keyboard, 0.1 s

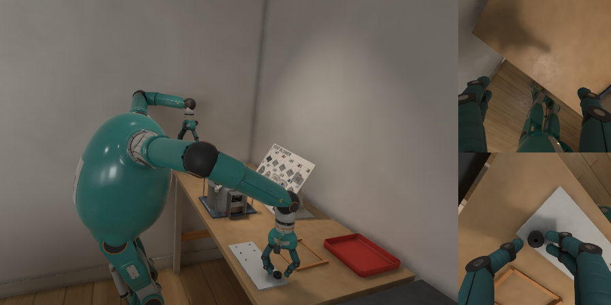R 203 578 775, 1 100 1, -93 1 36, 33, tips 0 -26 146, 12 24 147, -12 25 147. L -211 398 1639, 2 100 1, 85 -1 -53, 126, tips 0 75 146, 12 -74 147, -12 -74 147. Base. Camera 615, 2 25 97, 100 -8 0

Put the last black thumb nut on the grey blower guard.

R> f1 s1 x11 thumb 0 1 0 index 0 -1 0 middle 0 -1 0 L> x1
